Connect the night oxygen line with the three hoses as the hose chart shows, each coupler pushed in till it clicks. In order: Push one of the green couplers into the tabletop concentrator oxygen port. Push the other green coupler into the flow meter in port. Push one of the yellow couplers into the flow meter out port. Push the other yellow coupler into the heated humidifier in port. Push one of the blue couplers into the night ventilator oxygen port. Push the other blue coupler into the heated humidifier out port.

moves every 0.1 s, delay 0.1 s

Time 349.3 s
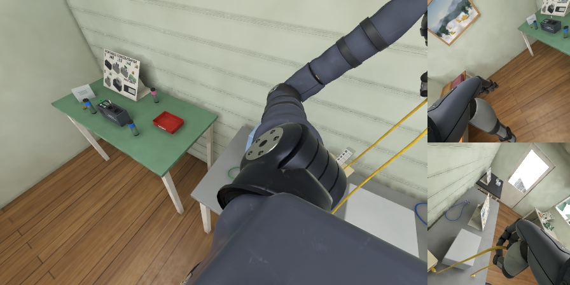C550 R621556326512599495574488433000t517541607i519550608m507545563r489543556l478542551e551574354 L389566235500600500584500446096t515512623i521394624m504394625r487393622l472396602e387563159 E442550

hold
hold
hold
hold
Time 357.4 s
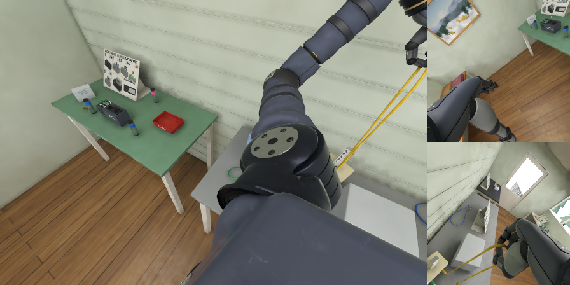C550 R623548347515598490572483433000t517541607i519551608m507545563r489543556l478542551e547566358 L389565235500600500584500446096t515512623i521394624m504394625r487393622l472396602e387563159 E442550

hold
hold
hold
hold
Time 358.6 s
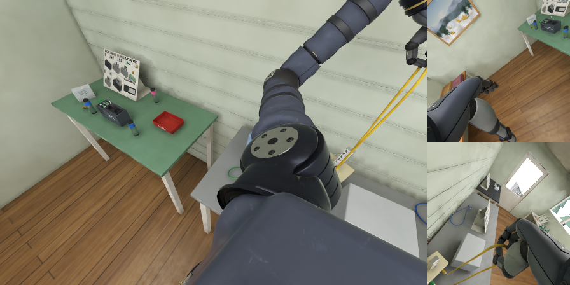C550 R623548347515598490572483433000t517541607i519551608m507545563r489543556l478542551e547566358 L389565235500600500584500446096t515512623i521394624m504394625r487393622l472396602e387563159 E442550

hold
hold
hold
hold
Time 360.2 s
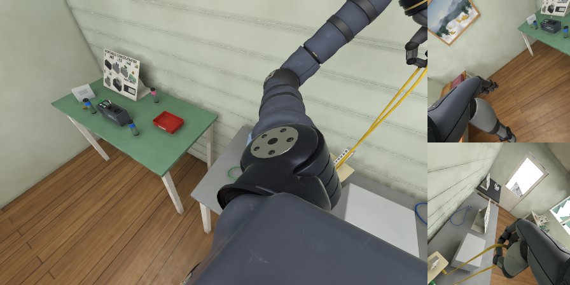C550 R623548347515598490572483433000t517541607i519551608m507545563r489543556l478542551e547566358 L389565235500600500584500446096t515512623i521394624m504394625r487393622l472396602e387563159 E442550

hold
hold
hold
hold
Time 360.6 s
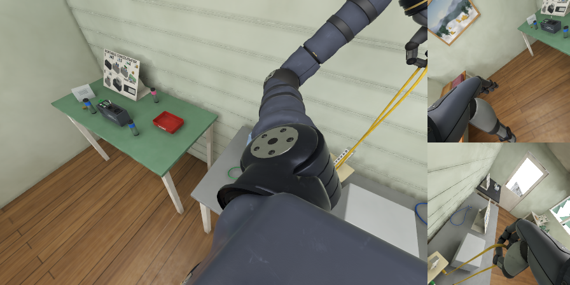C550 R623548347515598490572483433000t517541607i519551608m507545563r489543556l478542551e547566358 L389565235500600500584500446096t515512623i521394624m504394625r487393622l472396602e387563159 E442550

hold
hold
hold
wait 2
R498503498
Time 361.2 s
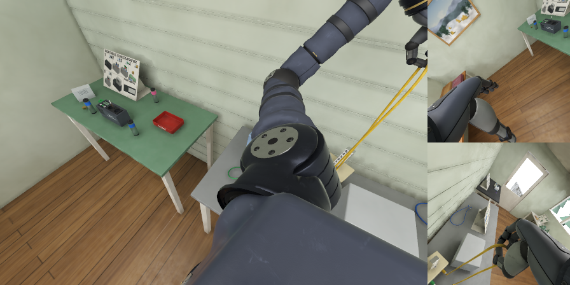C550 R623548347515598490572483433000t517541607i519551608m507545563r489543556l478542551e547566358 L389565235500600500584500446096t515512623i521394624m504394625r487393622l472396602e387563159 E442550

R498508497
R497513496
R497516494
R497518492501500499500
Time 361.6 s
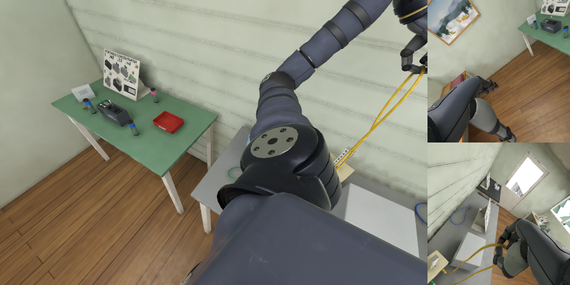C550 R622552346515598491572483433000t517541607i519551608m507545563r489543556l478542551e544568358 L389565235500600500584500446096t515512623i521394624m504394625r487393622l472396602e387563159 E442550

R497518491
R496516491
R495514490499500500500
R494511488
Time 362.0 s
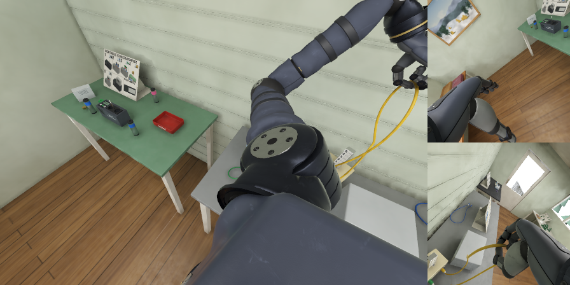C550 R621560342516598492572483433000t517541607i519550608m507545563r489543556l478542551e539572358 L389565235500600500584500446096t515512623i521394624m504394625r487393622l472396602e387563159 E442550

R493510487499500499500
R492510486
R492511485499500500500
R491510485499500500500
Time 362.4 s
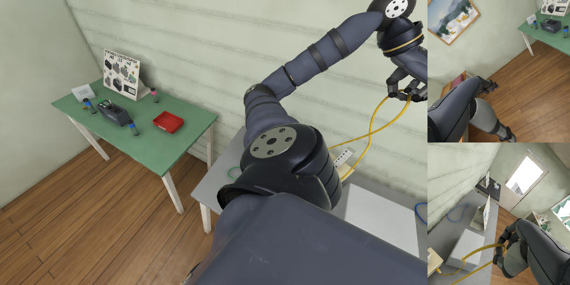C550 R618565336517598491572481434000t517541607i519550608m507545563r489543556l478542551e534577357 L389565235500600500584500446096t515512623i521394624m504394625r487393622l472396602e387563159 E442550

R491510484
R491510484499500499500
R491510484
R491510485
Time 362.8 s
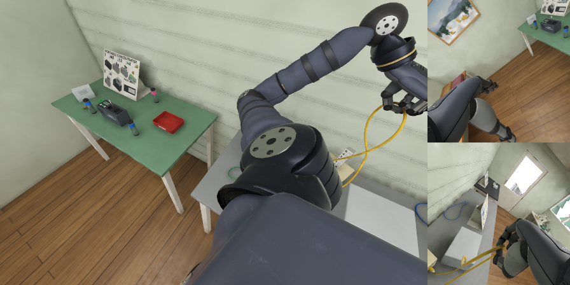C550 R614569330518598490572480434000t517541607i519550608m507545563r489543556l478542551e529581356 L389565235500600500584500446096t515512623i521394624m504394625r487393622l472396602e387563159 E442550

R491510485499501500500e493511495
R492510485498501499500
R493510485
R493511486498501500500
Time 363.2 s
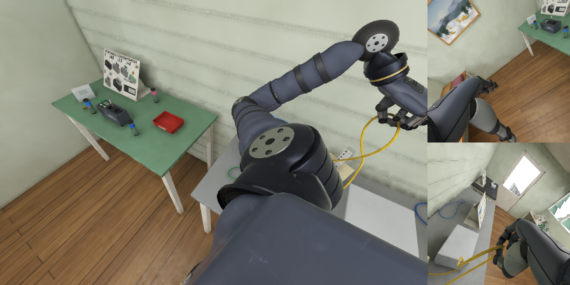C550 R610573324518598488572478434000t517541607i519550608m507545563r489543556l478542551e525585354 L389566235500600500584500446096t515512623i521394624m504394625r487393622l472396602e387563159 E442550

R493511486
R492510486499501499500
R492510485499501499500
R492510485498501499500
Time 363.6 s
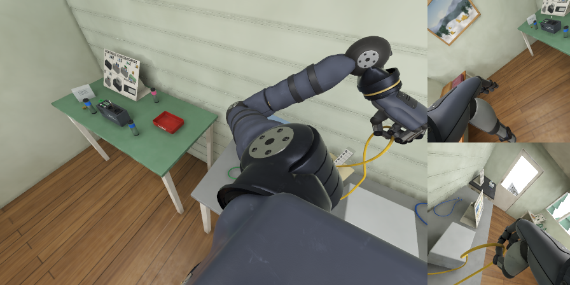C550 R607579317519597486571476433000t517541607i519550608m507545563r489543556l478542551e521589353 L389566235500600500584500446096t515512623i521394624m504394625r487393622l472396602e387563159 E442550

R491511486
R491511486498501500500
R492511486
R493511486499501500500
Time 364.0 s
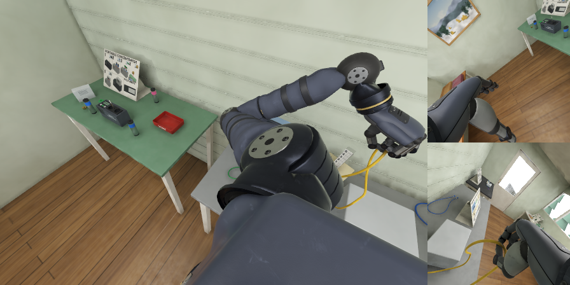C550 R603583310519597483570474433000t517541607i519550608m507545563r489543556l478542551e516593350 L389566235500600500584500446096t515512623i521394624m504394625r487393622l472396602e387563159 E442550

R493510486499501499500e492511492
R493509488498501499500
R495507491
hold
